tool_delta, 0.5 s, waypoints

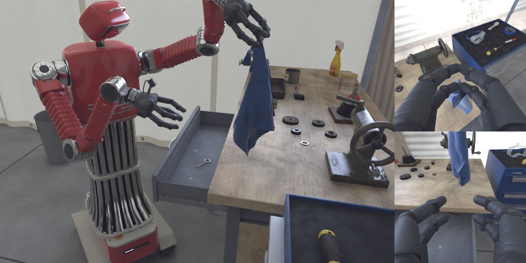R -59 426 947, 92 38 -14, -15 0 -99, 44, tips 18 -30 147, 18 30 146, -18 30 146, -18 -30 146. L 184 159 917, 57 58 -58, -72 0 -70, 0, tips 18 3 148, 18 -7 149, -18 -9 147, -18 7 147. Camera 744, 0 45 89, 100 -1 0

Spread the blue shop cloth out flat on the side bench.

R500500500500500500501t500500500i500500500m500500500r500500500 Lt500482490i500527485m500525487r500475486
